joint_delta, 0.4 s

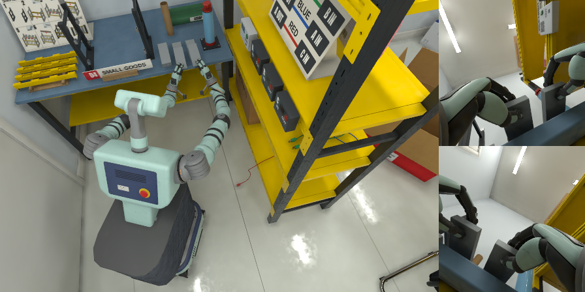R joints 101 34 -76 37 45 74 5, 840 -47 830, 65 75 10, -8 -6 99, 9, tips 13 28 104, 19 49 105, 3 50 105. L joints 81 30 -45 75 68 59 -72, 796 33 828, 98 -17 13, 15 9 -98, 8, tips 13 -28 104, 18 -50 106, 2 -48 105. Torso joints 8. Base. Camera -227 -479 1829, 48 16 -86, 23 -97 -5

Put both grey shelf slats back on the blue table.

R499472494449487522510491t502518493i498487494m500494497 L499497493480483511518492t499482493i500511496m501508496 B500500500
